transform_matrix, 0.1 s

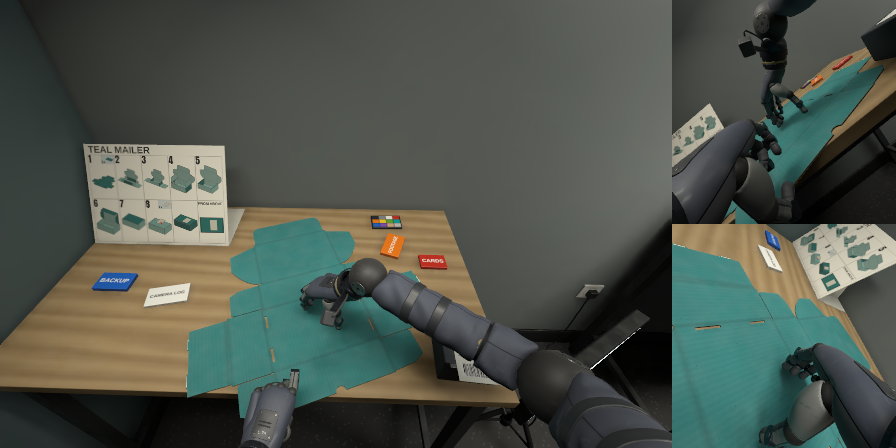R 558 46 884, 0 0 -100, 57 82 0, 80, tips 15 0 124, 21 94 125, 4 94 125, -12 95 122, -27 92 108. L 366 92 881, 49 -8 -86, -85 14 -50, 23, tips 16 -21 106, 17 -73 107, 6 -44 74, -10 -40 66, -22 -39 60. Base. Camera 135 2 1522, 77 2 -64, 3 -100 0
right matrix: -0.823 0.569 0.000 0.558 0.569 0.823 0.002 0.046 0.001 0.002 -1.000 0.884; gripper: 0.080; thumb: 0.015 0.000 0.124; index: 0.021 0.094 0.125; middle: 0.004 0.094 0.125; ring: -0.012 0.095 0.122; little: -0.027 0.092 0.108
left matrix: -0.166 -0.853 0.495 0.366 -0.986 0.142 -0.085 0.092 0.002 -0.502 -0.865 0.881; gripper: 0.023; thumb: 0.016 -0.021 0.106; index: 0.017 -0.073 0.107; middle: 0.006 -0.044 0.074; ring: -0.010 -0.040 0.066; little: -0.022 -0.039 0.060
base: 0.000 0.000 0.000

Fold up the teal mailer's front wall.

right matrix: -0.822 0.569 0.000 0.558 0.569 0.822 0.002 0.047 0.001 0.002 -1.000 0.879; thumb: 0.015 -0.001 0.124; little: -0.028 0.096 0.107
left matrix: -0.165 -0.853 0.495 0.366 -0.986 0.142 -0.085 0.092 0.002 -0.502 -0.865 0.881; thumb: 0.016 -0.020 0.106; index: 0.016 -0.073 0.108; middle: 0.006 -0.044 0.075; little: -0.021 -0.039 0.060
